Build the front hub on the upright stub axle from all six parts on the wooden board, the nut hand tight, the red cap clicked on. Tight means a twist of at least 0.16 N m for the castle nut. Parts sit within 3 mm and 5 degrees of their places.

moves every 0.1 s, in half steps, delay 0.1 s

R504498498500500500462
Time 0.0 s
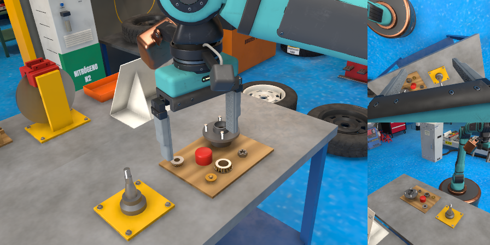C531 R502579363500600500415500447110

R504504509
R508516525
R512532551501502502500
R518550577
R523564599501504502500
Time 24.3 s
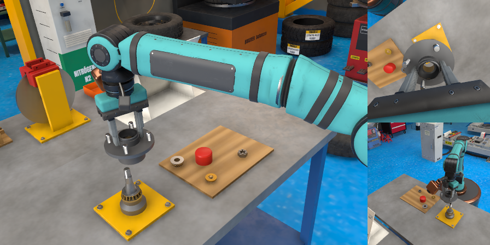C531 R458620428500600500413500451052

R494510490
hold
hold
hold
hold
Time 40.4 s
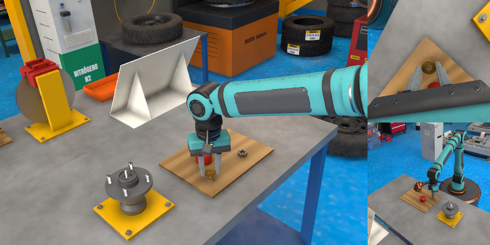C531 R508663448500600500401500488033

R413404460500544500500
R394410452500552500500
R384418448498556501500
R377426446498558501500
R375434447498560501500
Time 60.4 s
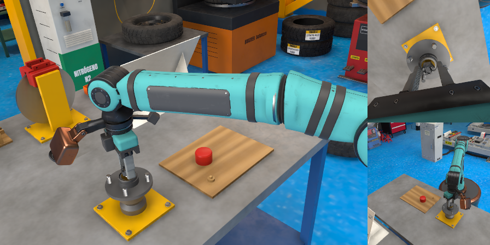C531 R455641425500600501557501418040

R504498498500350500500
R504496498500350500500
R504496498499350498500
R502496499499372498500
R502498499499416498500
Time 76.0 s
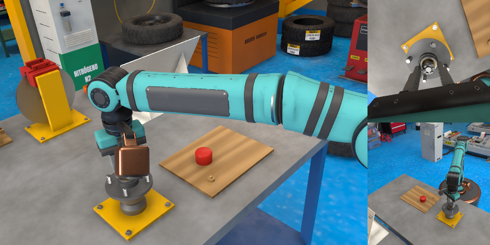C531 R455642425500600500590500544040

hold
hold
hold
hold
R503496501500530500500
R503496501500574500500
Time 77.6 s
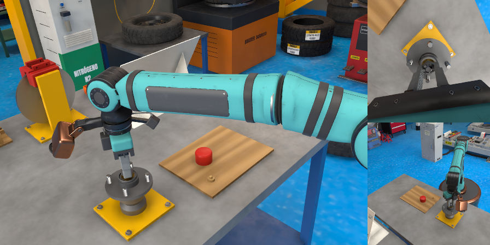C531 R454642425500600500518500402026

R506496498500650500500
R506496498500650500500
R506496498500652500500
R506496498500652500500
R506496498500652500500
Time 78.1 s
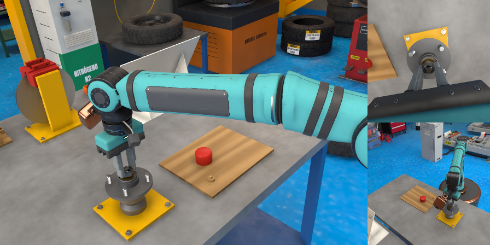C531 R455642426500600500424500435026

R505496496500652500500
R505496496498652501500
R503496497498650501500
R503496497498650501500
R503496497498650501500
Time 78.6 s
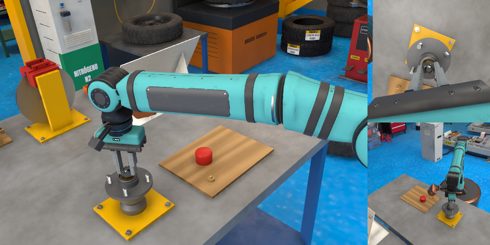C531 R455642426500600500405499532026

R503496497498652501500
R501496497498652501500
R501496497498652501500
R501496497498630501500
R501496497498586501500
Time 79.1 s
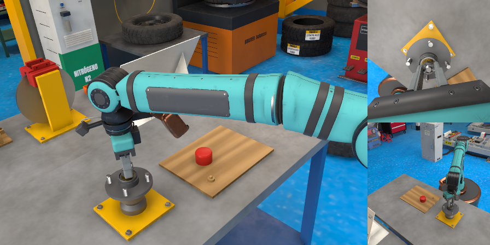C531 R455642425500600501479500598026

hold
R501496497499518503500
hold
hold
hold
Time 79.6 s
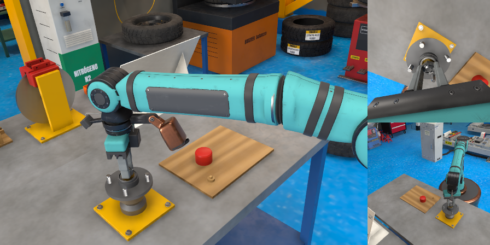C531 R455642425500600500507500600026

hold
R499496498499500503515
R499496498499500503514
R502496499
R503496501500500500500
R504496500500480500500
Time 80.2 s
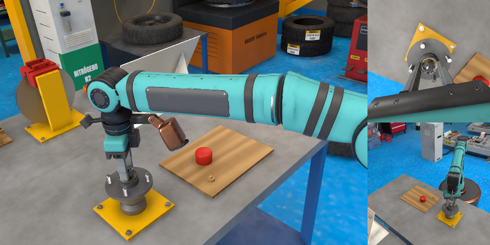C531 R455642425499600500507500600040

R502496499500436500500
R504496498500394500500
R504498498500366500500
R504498498503356501500
R504498498503352501500
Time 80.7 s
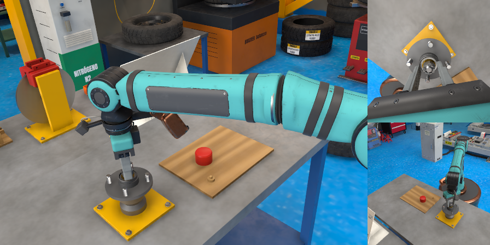C531 R455642425500600499462500593040

R504496498501350502500
R502496499500350500500
R502496499500350500500
R502496499501350502500
R502496499501350502500
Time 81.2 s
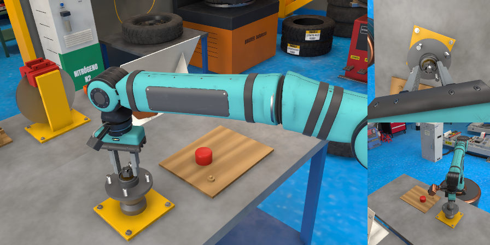C531 R455642425500600499401500515040

R502496499501350502500
R502496499501350502500
R502496499501350502500
R504496500501350502500
R504498500501350502500
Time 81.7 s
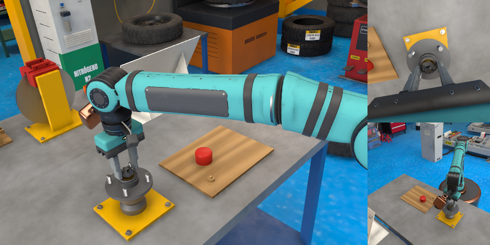C531 R455642425500600500437500422040

R504498500500350500500
R502498499500350500500
R502496499500352500500
R502496499498352501500
R503496501498350501500
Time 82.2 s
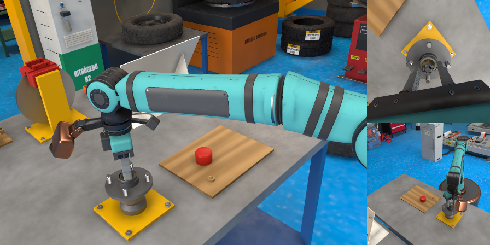C531 R455642425500600501535500406040

R503496501500350500500
R502496499500350500500
R502496499500350500500
R502498499500350500500
R503498501500364500500
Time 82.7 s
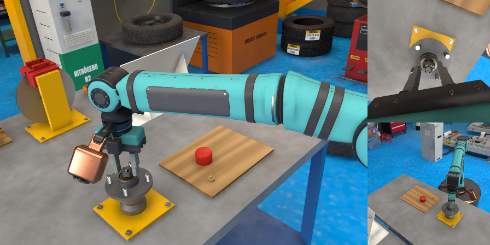C531 R455642425499600500598501483040

R504498498500406500500
hold
hold
R502496499
hold
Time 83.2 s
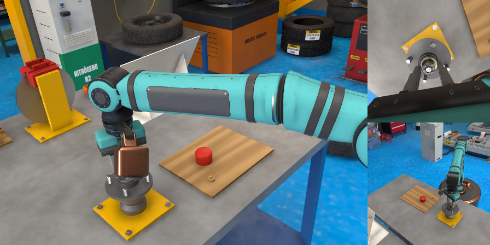C531 R455642425499600500590501543040

hold
R502496499500500500460
hold
hold
R502498499
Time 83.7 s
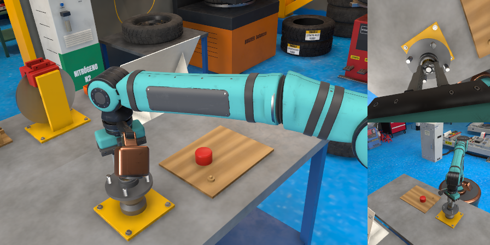C531 R455642425500600500590500543026

R502498499500514500500
R502498499500554500500
R502498499500598500500
R502498499500630500500
R504498498500642500500
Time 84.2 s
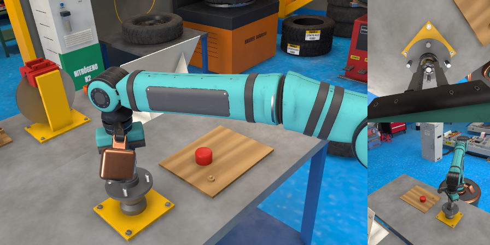C531 R455642425500600500599500512026

R504498498500648500500
R504498498500648500500
R504498498500650500500
R504496498498650501500
R504496498498650501500
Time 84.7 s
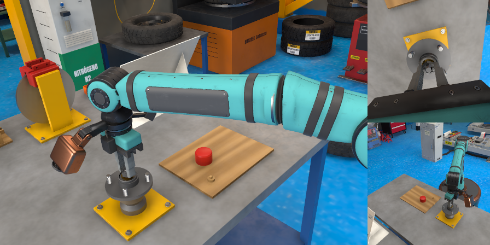C531 R455642425500600500562500422026

R504496498498650501500
R504496498500650500500
R504498498500650500500
R504498498500650500500
R504498498500650500500
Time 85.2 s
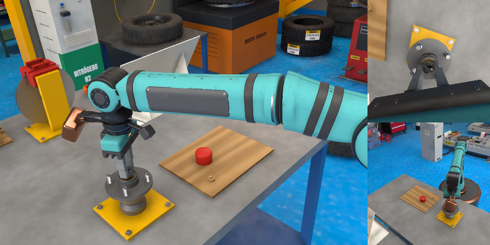C531 R455642425500600500474500403026

R502498499498650501500
R502496499498650501500
R504496498498650501500
R503496497498650501500
R503498497500650500500
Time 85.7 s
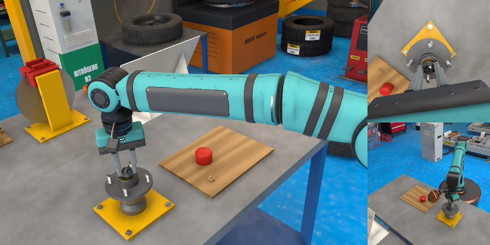C531 R455642426500600500401500484026

R504498498500650500500
R504498498500650500500
R504498498498650501500
R504496498498648501500
R504496498498648501500
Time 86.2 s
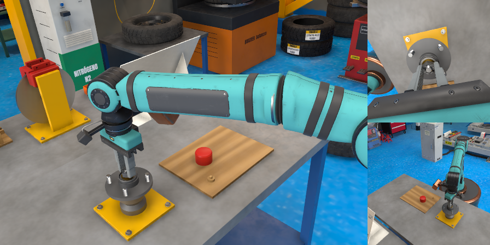C531 R455642426500600500436500577026

R503496497500642500500
R503496497500604500500
R503496497498560501500
hold
hold
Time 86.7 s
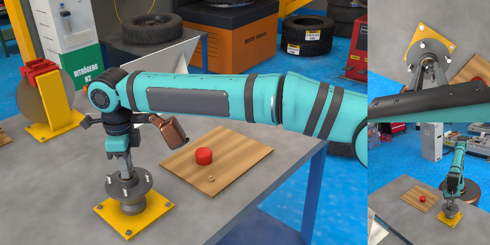C531 R455642425500600500506500600026

hold
hold
R504496498500500500515
R504496498500498500514
hold
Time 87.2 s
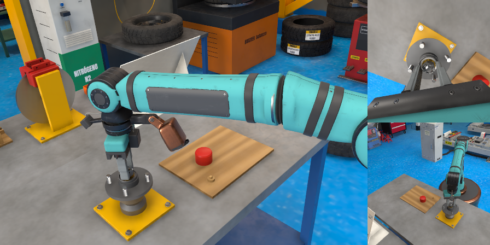C531 R455642425500600500508500600041

hold
R502498499500492500500
R504498498500454500500
R504498498500410500500
R504498498500376500500
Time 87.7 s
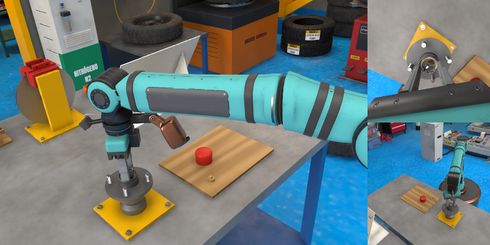C531 R455642425500600500495500600040

R502496499501358502500
R502496499501352502500
R502496499501350502500
R502498499500350500500
R502498499500350500500
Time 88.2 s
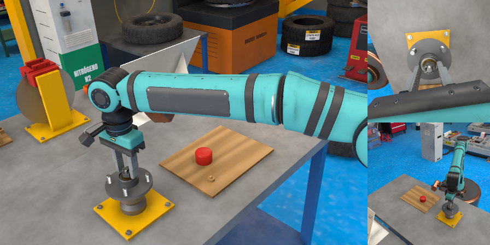C531 R455642425500600500414500552040

R502498499501350502500
R502496499501350502500
R502496499501350502500
R503496501501350502500
R504496500501352502500
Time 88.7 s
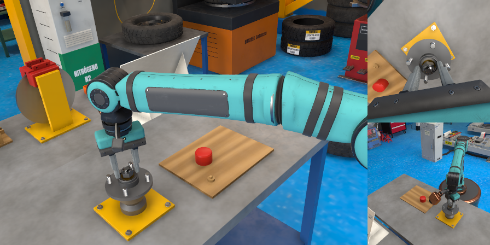C531 R455643425500600500412500452040

R504496500501352502500
R504496498501350502500
R502496499501350502500
R502498499500350500500
R504498500500350500500
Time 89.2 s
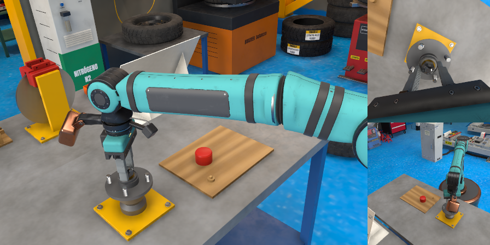C531 R455642425500600500496500400040

R504498500500350500500
R503496501500350500500
R502496499500350500500
R502496499500350500500
R502496499500352500500
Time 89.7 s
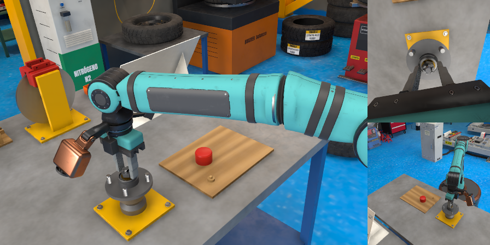C531 R455643425500600501584501446040

R503496501499352498500
R503496501499354498500
R503498501499388498500
R502498499500432500500
hold
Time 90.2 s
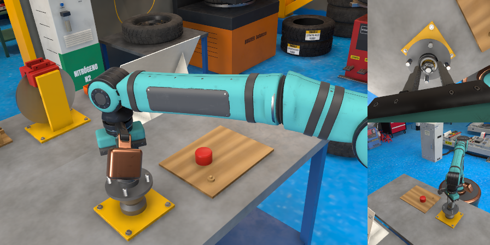C531 R455643425500600500593500536040

hold
R504496498
hold
R504496498500500500460
hold
hold
